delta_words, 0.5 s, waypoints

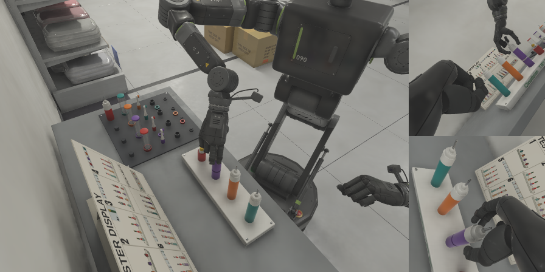R 52 604 514, 0 100 2, -21 1 -98, 42, tips 15 18 125, 24 75 125, 6 75 125, -10 40 66, -22 39 60. L 386 624 372, -79 61 -10, 62 77 -15, 0, tips 35 -65 102, 21 -42 64, 6 -40 64, -10 -38 59, -22 -37 55. Base. Camera 741, 1 72 70, 100 -2 0

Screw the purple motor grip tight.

R left 1 up 1 near 2 ccw 35 close 1t500499500i500500500m500500500r500500500l500500500 L right 0 tipaway 0t500500499m500500500r500500500l500500500 B500500500
